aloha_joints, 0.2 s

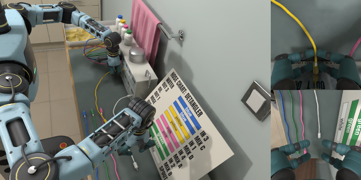R joints 75 82 -76 111 88 -90 29, 417 -384 910, 0 0 -100, 100 0 0, 24, tips 19 -20 109, 19 20 109, -19 20 109, -19 -20 109. L joints 75 40 -89 95 75 -81 -35, 496 155 819, 5 0 -100, 3 100 0, 2, tips 19 8 110, 19 -10 110, -19 -12 109, -19 13 109. Torso joints 656. Base. Camera 224 -723 1590, 31 65 -69, 93 -34 10
[1.307, 0.694, -1.550, 1.661, 1.305, -1.413, -0.612, 0.01, 0.019, 0.008, 0.110, 0.019, -0.010, 0.110, -0.019, -0.012, 0.109, -0.019, 0.013, 0.109, 1.311, 1.437, -1.329, 1.944, 1.530, -1.566, 0.503, 0.22, 0.019, -0.020, 0.109, 0.019, 0.020, 0.109, -0.019, 0.020, 0.109, -0.019, -0.020, 0.109, 0.656, 0.000, 0.000, 0.000]

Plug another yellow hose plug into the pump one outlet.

[1.314, 0.670, -1.540, 1.613, 1.354, -1.452, -0.645, 0.00, 0.019, 0.003, 0.106, 0.019, -0.002, 0.105, -0.019, -0.006, 0.105, -0.019, 0.006, 0.105, 1.311, 1.437, -1.329, 1.943, 1.530, -1.565, 0.503, 0.22, 0.019, -0.020, 0.109, 0.019, 0.021, 0.109, -0.019, 0.021, 0.109, -0.019, -0.021, 0.109, 0.656, 0.000, 0.000, 0.000]
